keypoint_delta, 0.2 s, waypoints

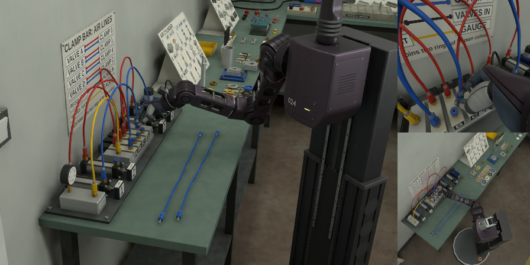R -182 803 1668, -57 71 -41, -54 6 84, 1, tips 13 30 104, 14 50 105, 6 38 53, -8 35 48, -17 32 45. Base. Camera 924, 1 45 89, 100 -3 0

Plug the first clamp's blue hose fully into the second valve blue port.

R498503499495501505500501497t503519493i502483493m500500500r500500500l500500500 B500500500
